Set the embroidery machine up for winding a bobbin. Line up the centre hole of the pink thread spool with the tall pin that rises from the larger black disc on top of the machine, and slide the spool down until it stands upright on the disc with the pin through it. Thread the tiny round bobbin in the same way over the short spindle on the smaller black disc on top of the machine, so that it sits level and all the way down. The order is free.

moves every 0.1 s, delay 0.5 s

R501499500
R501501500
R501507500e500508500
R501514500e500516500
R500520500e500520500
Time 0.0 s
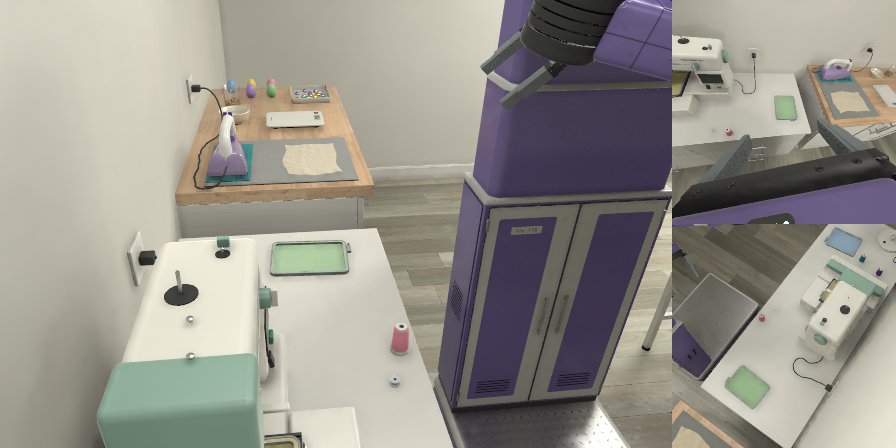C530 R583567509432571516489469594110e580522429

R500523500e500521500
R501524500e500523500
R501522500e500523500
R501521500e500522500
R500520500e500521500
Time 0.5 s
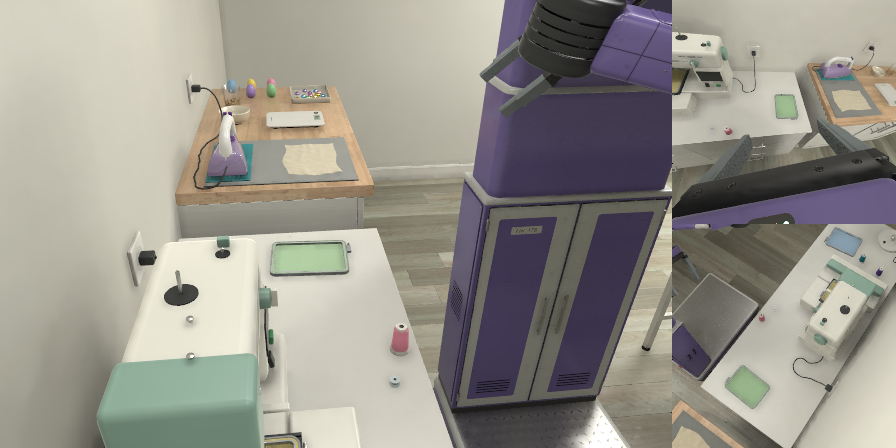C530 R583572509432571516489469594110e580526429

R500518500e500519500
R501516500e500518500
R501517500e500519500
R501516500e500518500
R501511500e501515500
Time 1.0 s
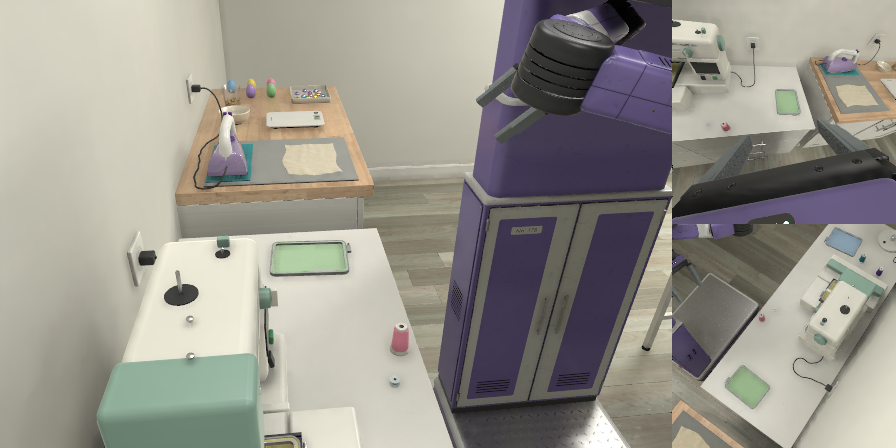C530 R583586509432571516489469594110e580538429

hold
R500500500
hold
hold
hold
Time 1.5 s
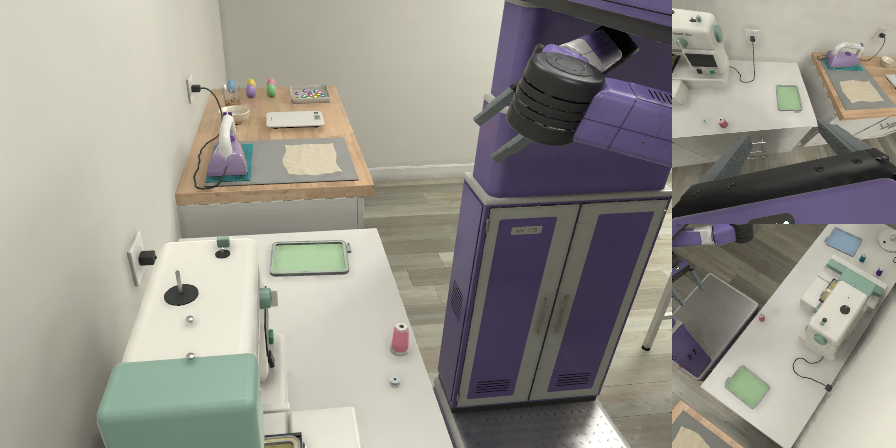C530 R583595509432571516489469594110e580549429

R496506494499499500500e500494493
R490513487498499501488e501485485
R484519480496498502500e502478480
R478524473495497502475e500488477
R474526469495497501500
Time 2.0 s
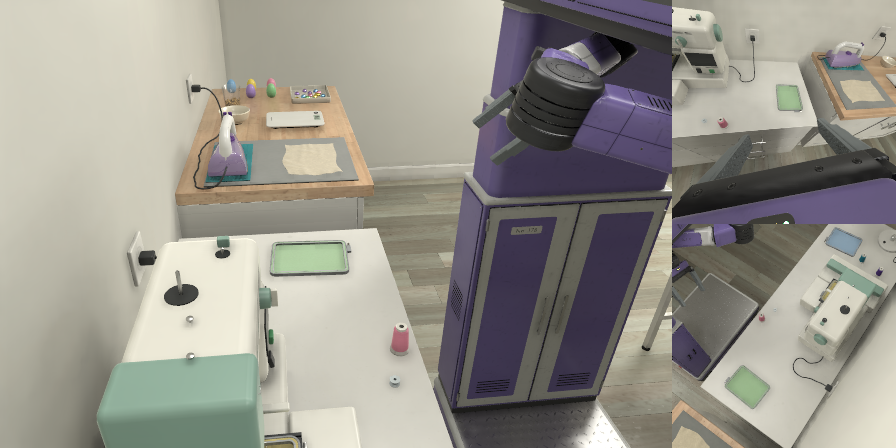C530 R583596509432571516489469594110e580551429

R473527467494497501488
R473526466494497502500
R472525465495497502488
R472526466494497502500
R473526466494497502500
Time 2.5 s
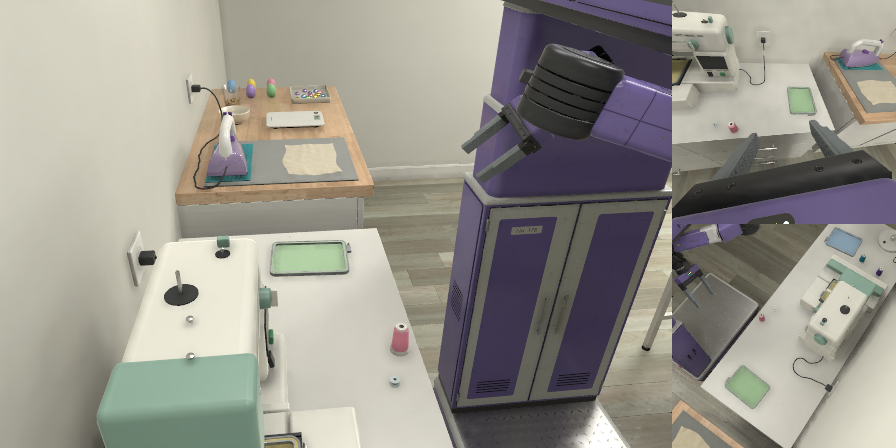C530 R574606498429570509486475596085e580544421

R474527467494497502500e500508480
R474528467494496502500e500509483
R474530469495496502500e500512487
R476532470495497502500e499516487
R478534472494497502500e498520491
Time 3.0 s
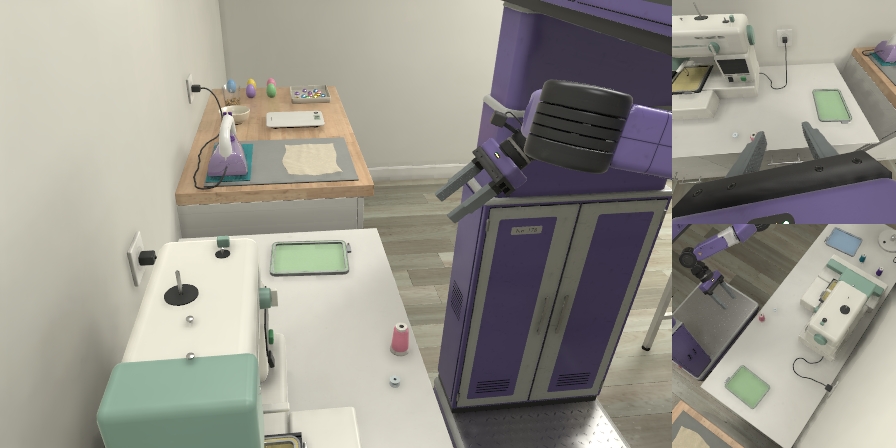C530 R558621479427568496482485597061e578551406

R480537475494497502500e498522497
R484538479496498502500e499524500
R488536484498499501500e499523498
R492529489e498518499
R496521494
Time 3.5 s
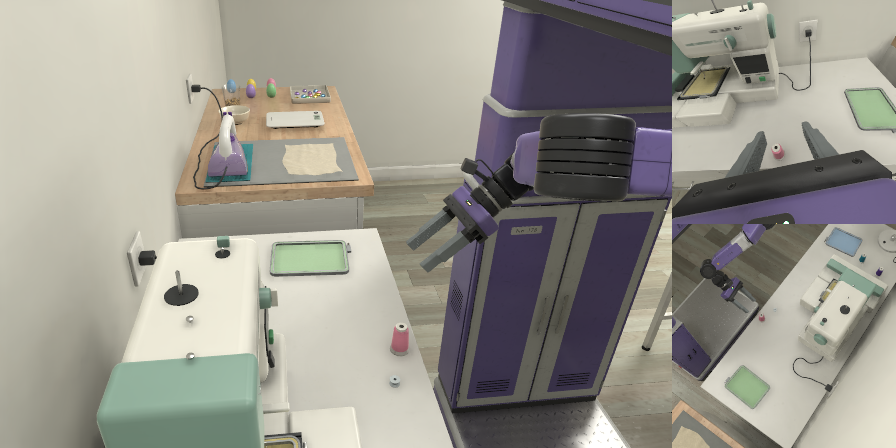C530 R543639461425564484475495597061e578557397

R500511498500500500500
R500501500
hold
hold
hold
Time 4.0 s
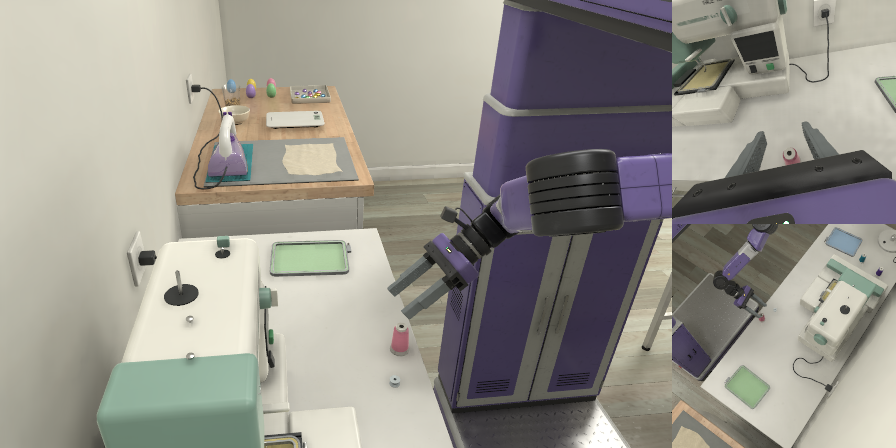C530 R535659452424562479473500596061e577569396

hold
R501498500
R501497501
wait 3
R501507500
R502516500
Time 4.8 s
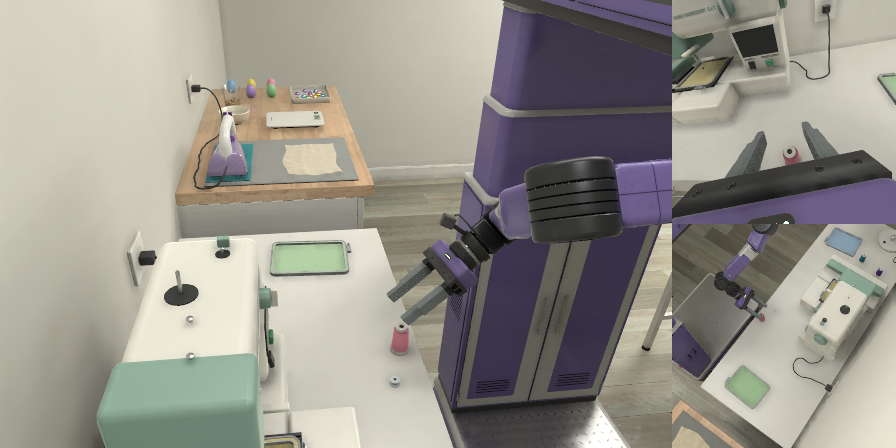C530 R535660451424562479473500596061e578571395

R502523501
R502527501e500520509
R502528501e500518510
R502525500e501518508
R502519500e502517503
R500512500e501510503
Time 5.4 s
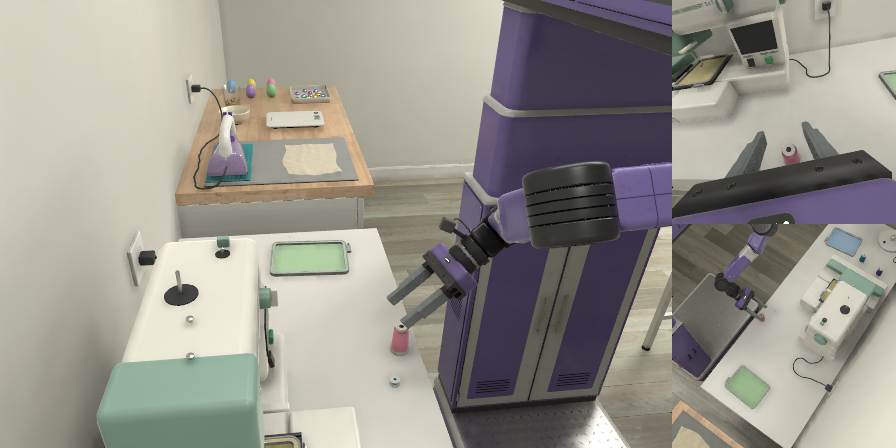C530 R535663452424562478472500596061e577574396

R501505500500500500500e501506502
R501500500e500501502
Re500500501
R501499500500500500460
R500498500500500500460
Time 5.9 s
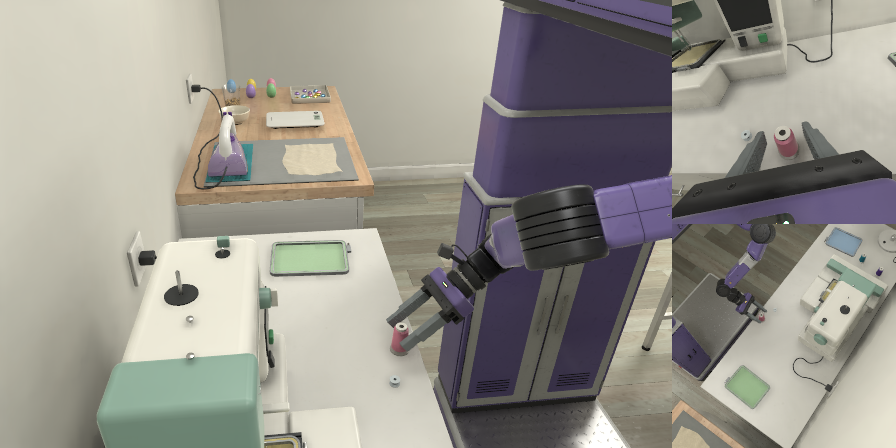C530 R536678452424562478472500596061e578584399

R500499500500500500460
R500499500500500500460
R501499500
hold
hold
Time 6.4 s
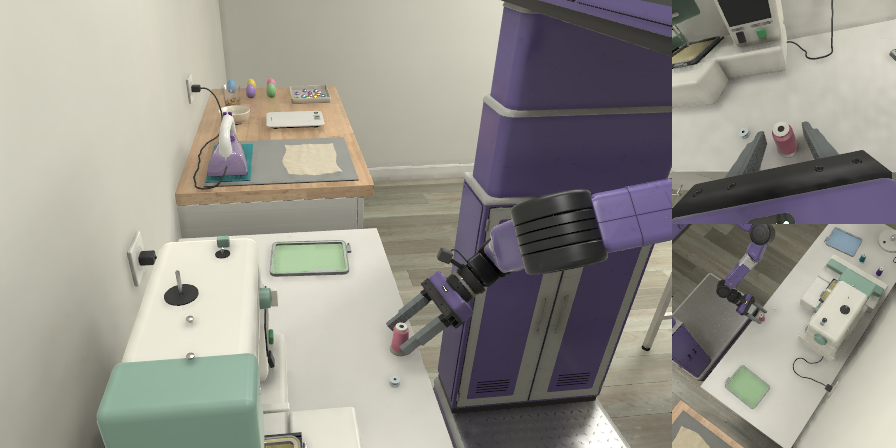C530 R536679452424561478472500596061e578585400

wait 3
R500489500
R500477500
R499465499
R497457498500501500500e499466490
R494452495500503500500e500461486
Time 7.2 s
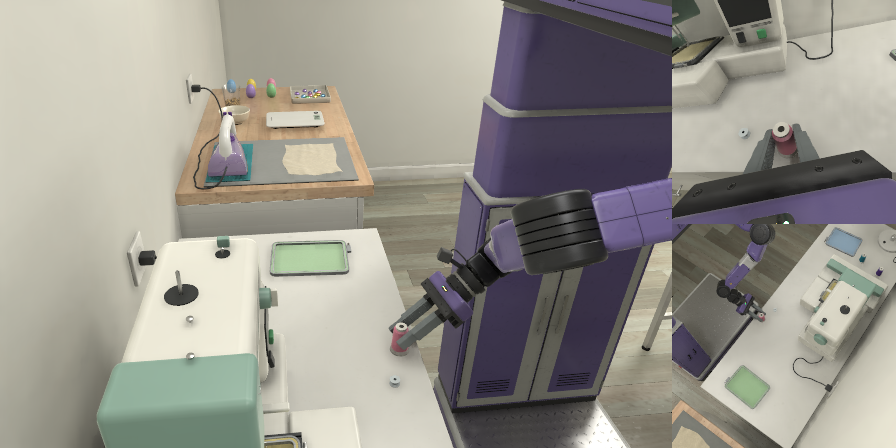C530 R536679452424562478472500596031e578585400

R493451494499503500500e504461481
R490450491500503501500e507460480
R487450490500503501500e510458477
R485452488500503500500e512461478
R484455486500503500500e515462476
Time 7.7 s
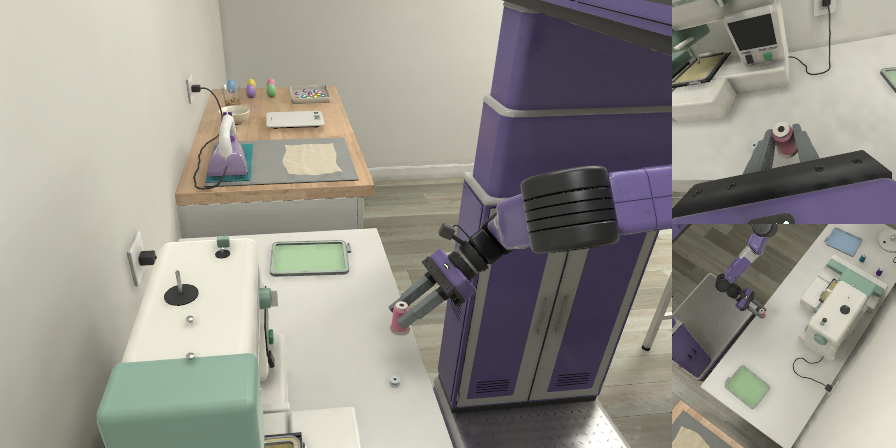C530 R534663451424562480474500597031e578575396

R481455485500504500500e518466474
R479456483500504500500e519481467
R477458481500503500500e517495465
R474460480500503500500e516499469
R473462480500503501500e516500471
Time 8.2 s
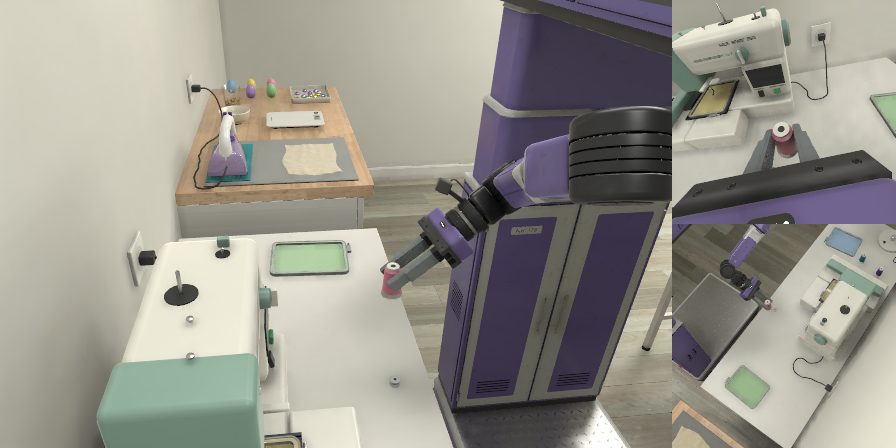C530 R527636445423561484480500598031e582552384

R471463479500504501500e515501475
R469466478500504501500
R468468478500503501500
R466470478500503500500e506506488
R465473477500503500500e503511490
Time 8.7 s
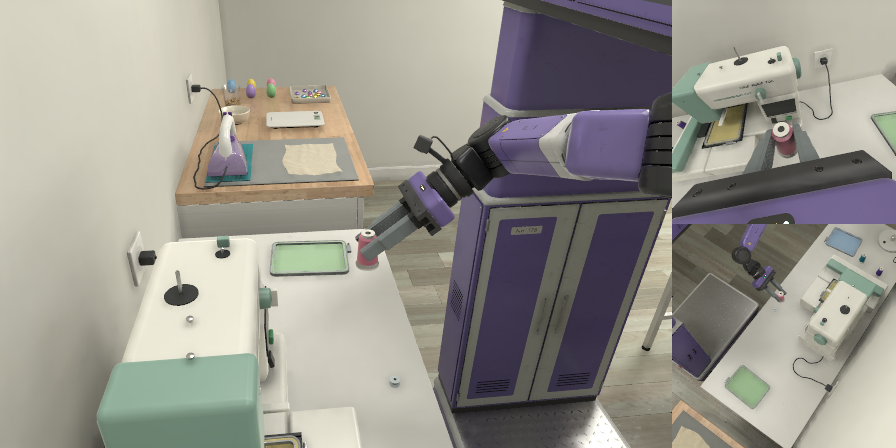C530 R514613435422562489486500599031e592543367

R464478477500502501500e501504497
R465481481500502501500
R472485486
R480490490
R490495495
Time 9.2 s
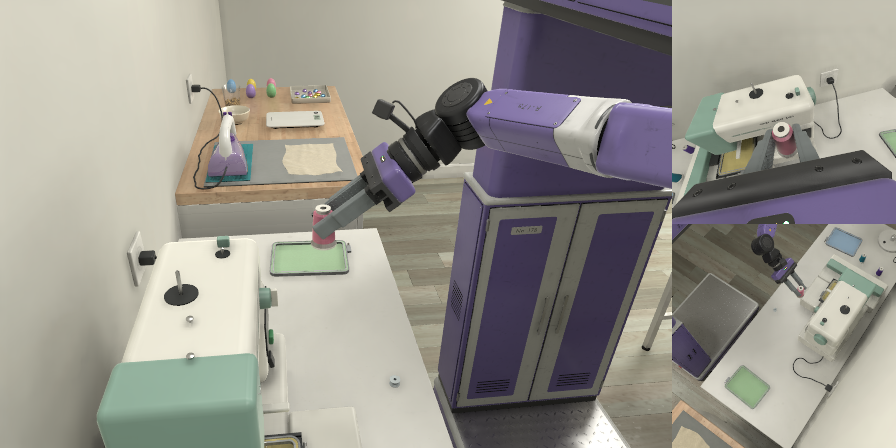C530 R496596422422562494493500600031e598543358

hold
hold
R502498501
hold
hold
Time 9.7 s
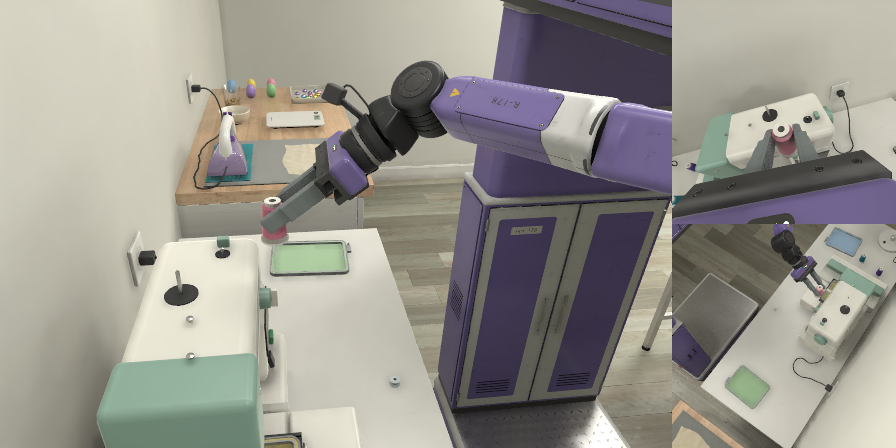C530 R480588413421562496495500600031e597544359

R502498501
hold
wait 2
R491498497
R480497493
R471497489
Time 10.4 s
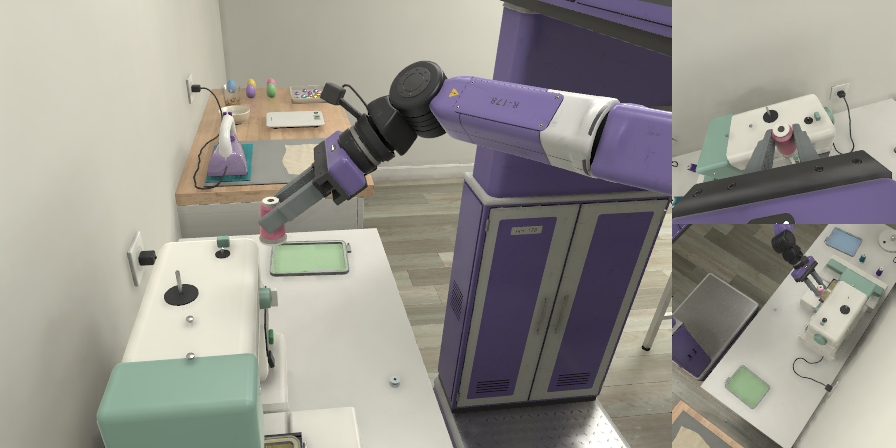C530 R480588413421561496495500600031e597544359

R465496486
R461495486
R460496486501499501500
R462498486
R466502487500500501500
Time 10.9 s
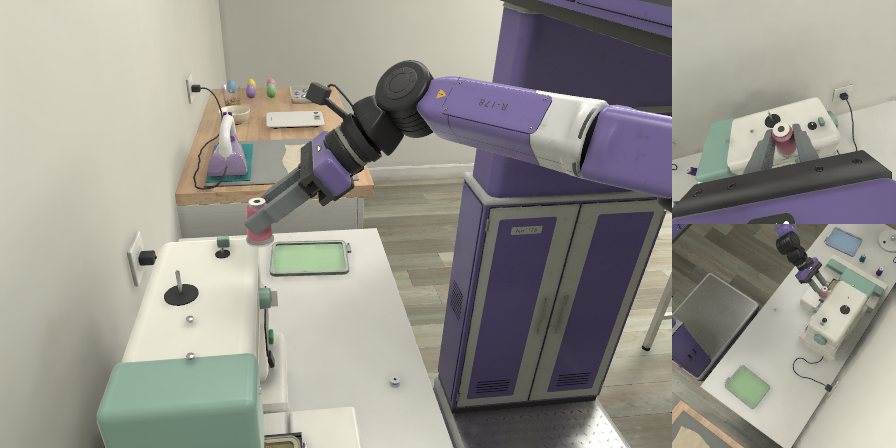C530 R473588411421562496495500600031e595545361

R478507491
R491510496
R498506498
hold
hold
